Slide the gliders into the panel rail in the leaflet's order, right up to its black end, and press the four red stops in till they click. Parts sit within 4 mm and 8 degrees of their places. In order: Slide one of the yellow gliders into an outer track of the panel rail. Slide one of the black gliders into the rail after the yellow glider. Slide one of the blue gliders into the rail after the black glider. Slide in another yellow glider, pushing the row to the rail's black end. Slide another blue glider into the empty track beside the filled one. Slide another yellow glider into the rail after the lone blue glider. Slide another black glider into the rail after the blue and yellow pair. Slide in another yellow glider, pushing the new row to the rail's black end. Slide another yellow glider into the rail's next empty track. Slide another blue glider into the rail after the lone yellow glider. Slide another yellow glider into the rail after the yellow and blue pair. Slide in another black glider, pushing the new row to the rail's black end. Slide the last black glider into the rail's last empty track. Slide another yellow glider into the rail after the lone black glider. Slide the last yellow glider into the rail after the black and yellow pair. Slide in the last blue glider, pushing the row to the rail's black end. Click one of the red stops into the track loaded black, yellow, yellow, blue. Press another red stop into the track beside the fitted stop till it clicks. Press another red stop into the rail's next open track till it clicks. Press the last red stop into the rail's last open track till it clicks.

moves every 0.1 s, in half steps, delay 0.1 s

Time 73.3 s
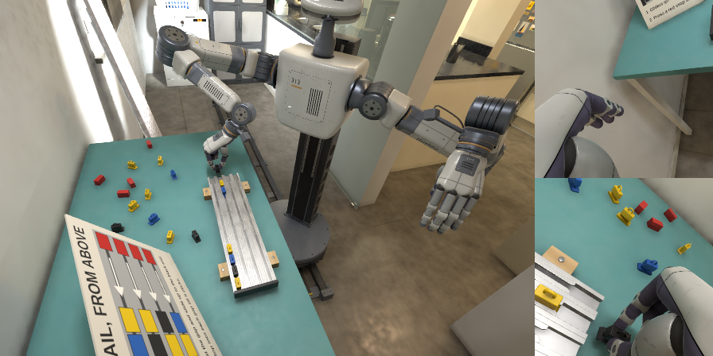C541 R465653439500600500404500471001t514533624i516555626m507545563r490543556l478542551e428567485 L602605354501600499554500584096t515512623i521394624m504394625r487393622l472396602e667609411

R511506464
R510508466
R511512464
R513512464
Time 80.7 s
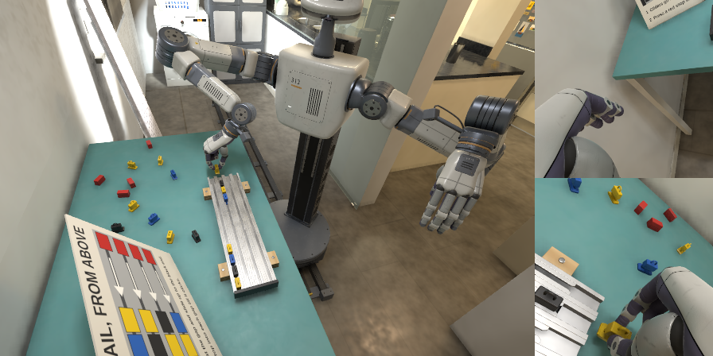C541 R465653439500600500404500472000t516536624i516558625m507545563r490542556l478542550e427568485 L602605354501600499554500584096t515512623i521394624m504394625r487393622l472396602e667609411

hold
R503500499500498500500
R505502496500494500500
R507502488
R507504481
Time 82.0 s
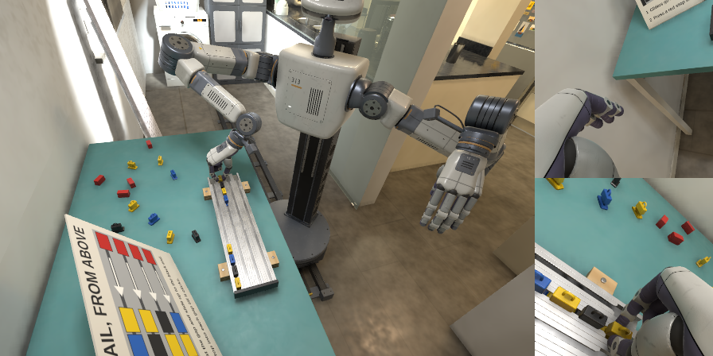C541 R470655425500600500405500469000t515536624i516558625m507545563r490542556l478542550e433570474 L602604354501600499554500584096t515512623i521394624m504394625r487393622l472396602e667609411

R520502426
R526502413
R528502406
R529502405
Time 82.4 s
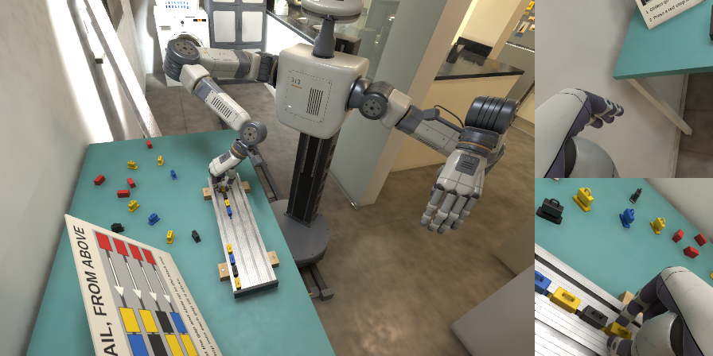C541 R475655410500600500405500469001t515536624i516558625m507545563r490542556l478542550e439571464 L602604354501600499554500584096t515512623i521394624m504394625r487393622l472396602e667609411

R529502405
R528502406
R527504408
R526504410
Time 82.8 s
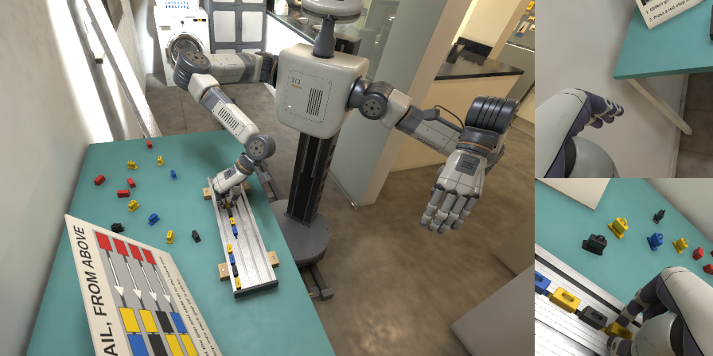C541 R481655392500600501405500469001t515536624i516558625m507545563r490542556l478542550e449574454 L602604354501600499554500584096t515512623i521394624m504394625r487393622l472396602e667609411

R526504405
R526502401
R527502404e568540455
R526500413e560552464
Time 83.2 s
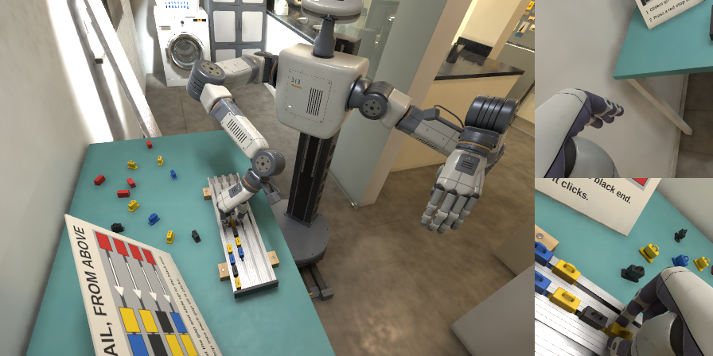C541 R486655374500600501405500469001t515536624i516558625m507545563r490542556l478542550e461578444 L602604354501600499554500584096t515512623i521394624m504394625r487393622l472396602e667609411

R522500427e555558468
R519500439e550546477
R516500456e542532482
R513500468t502513496r500501500e533524488 Le498502499
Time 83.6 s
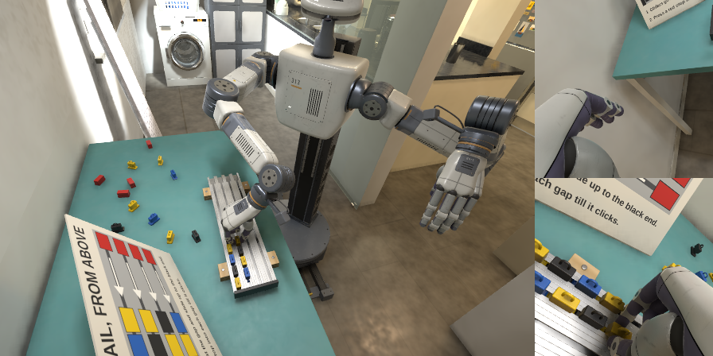C541 R491654360500600501405500469001t516536624i516557625m507545563r490542556l478542550e472588438 L602604354501600499554500584096t515512623i521394624m504394625r487393622l472396602e667609411

R508502476e524518491
R503500483e515518495
R501500491 Le506496506
hold
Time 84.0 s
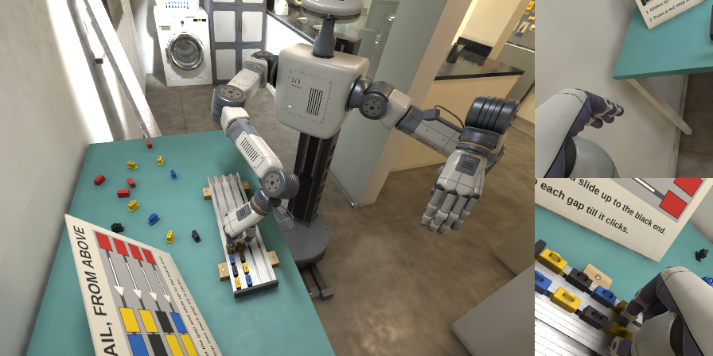C541 R492654356500600500405500469001t515536624i516558625m507545563r490543556l478542550e478592436 L602605354501600499554500584096t515512623i521394624m504394625r487393622l472396602e667609411

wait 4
R501500498
hold
Rt502511496i501492497
Rt501504499i500497499
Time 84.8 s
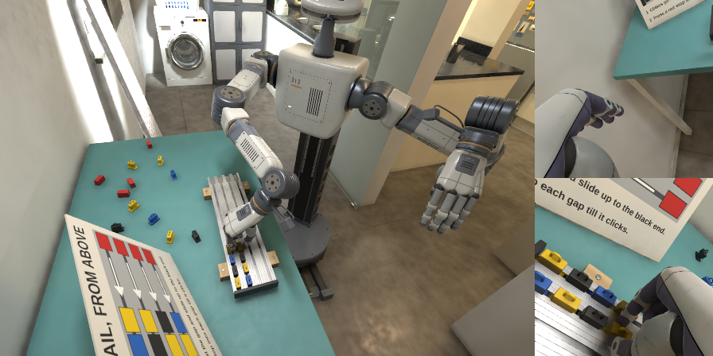C541 R492654356500600500405500469001t515536624i516558625m507545563r490543556l478542550e478592436 L602604354501600499554500584096t515512623i521394624m504394625r487393622l472396602e667608411

R499502497t500499500i500501500e501508498
Rt500497500i500502500e501508498
R499502497t501497500i500503500
Rt501498500
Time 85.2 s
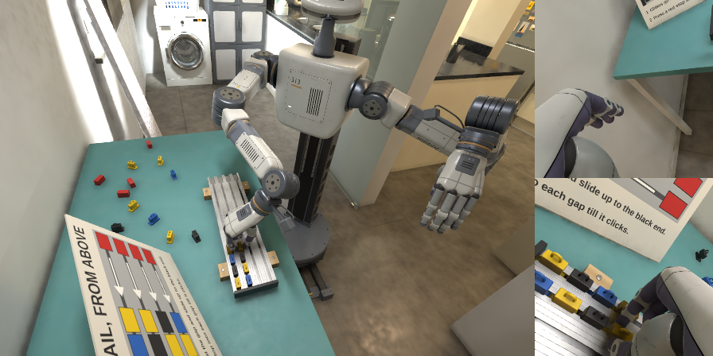C541 R492654356500600500405500469003t515533624i516559625m507545563r490543556l478542550e478593436 L602604354501600499554500584096t515512623i521394624m504394625r487393622l472396602e667608411

Rt500499500
Ri500504501
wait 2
Ri499505500e496512502
R497498498
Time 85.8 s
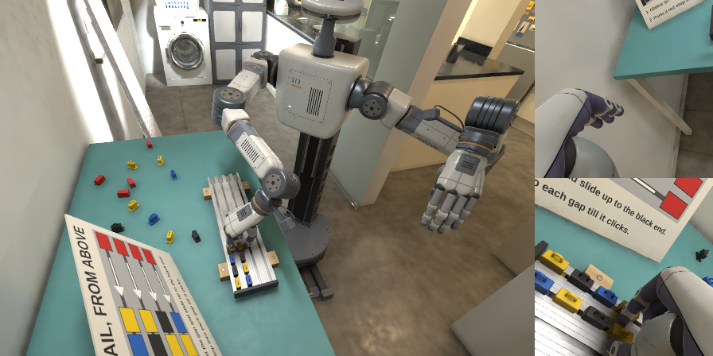C541 R493654356500600500405499469005t515532624i516560625m507545563r490543556l478542550e478593436 L602604354501600499554500584096t515512623i521394624m504394625r487393622l472396602e667608411

R497494498e495512504
R494484499i499505501e497510501
R494476501t500494500i499510501m500500501r500500501l500500501
R494476501i499511501m500498504r500500503l500499503
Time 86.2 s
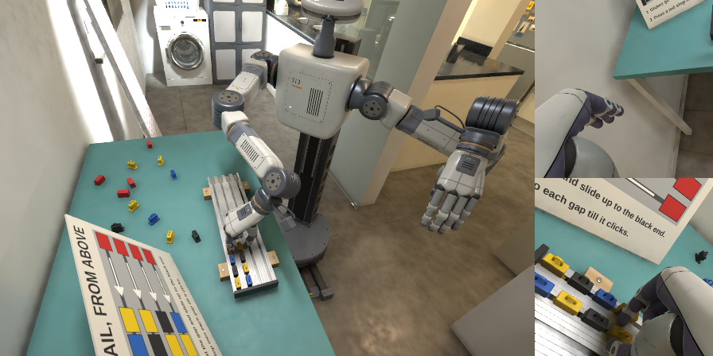C541 R492652356500600500405500469007t515532624i515563624m507545563r490543556l478542550e478596436 L602604353501600499554500584096t515512623i521394624m504394625r487393622l472396602e667608411

R499482502m500499503r500499504l501497504
R493484507i499506501m500499507r500498506l500499504
R483480520m499500506r500498505l500500502
R464480543500502500500m499500506r500501503l501500502
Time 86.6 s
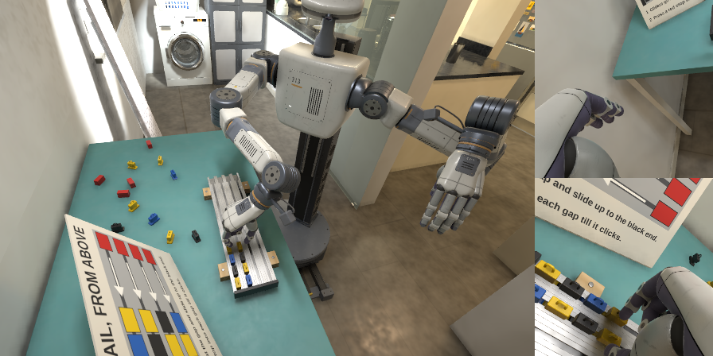C541 R491648357499600500405499469016t515526624i514572625m507543570r490541563l478540555e474593438 L602605353501600499554500584096t515512623i521394624m504394625r487393622l472396602e667608411

R446484568i500498500m500500502r500500502l501500502
R428490589i500495500m500500502r500500502
R419494600501502498500i501494500l500500502
R413496606503504499500
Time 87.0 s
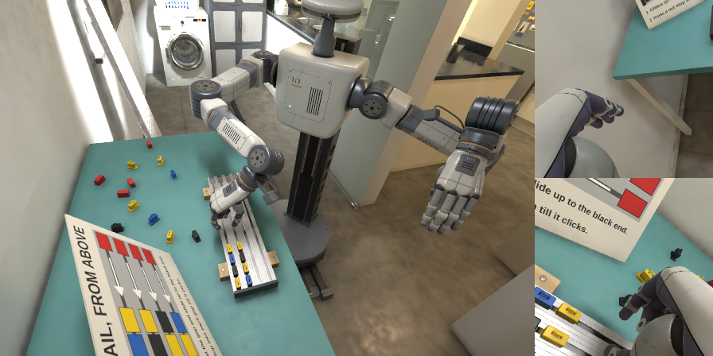C541 R480646370499600499405499470015t515526624i515570626m506543573r490541565l479540557e460592444 L602605354500600499554500584096t515512623i521394624m504394625r487393622l472396602e667608411

R413498606503504499500r500499501l500500502e397502589
R412502608502504501500
R412504608500504500500
R411502609l501499500
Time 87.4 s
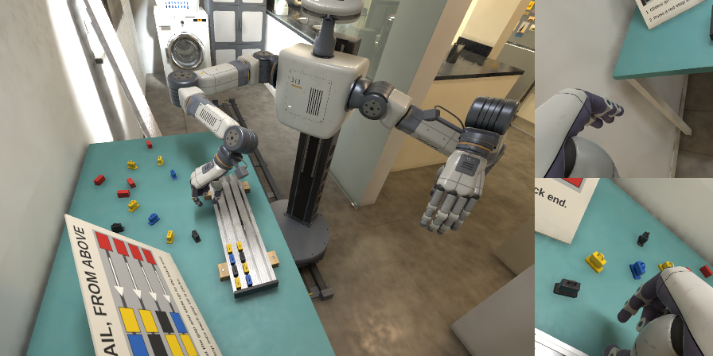C541 R463645391499600499404499473014t515526624i515568626m506543574r490540566l478540559e440592461 L602605353500600499554500584096t515512623i521394624m504394625r487393622l472396602e667608411

R411502609503504499500
R410500611503504499500
R411498609
R411496609500504500500
